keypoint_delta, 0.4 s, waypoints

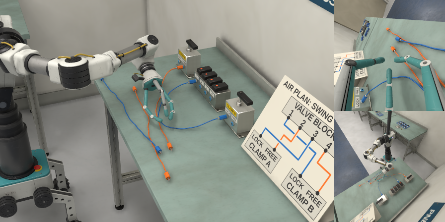R -17 1002 1461, 32 45 -84, -16 89 42, 28, tips 0 -20 199, 18 10 199, -18 10 199. Base. Camera 1947, -1 56 83, 100 1 0

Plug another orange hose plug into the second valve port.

R521545424472504494478496491i500500500m500500500 B500500500
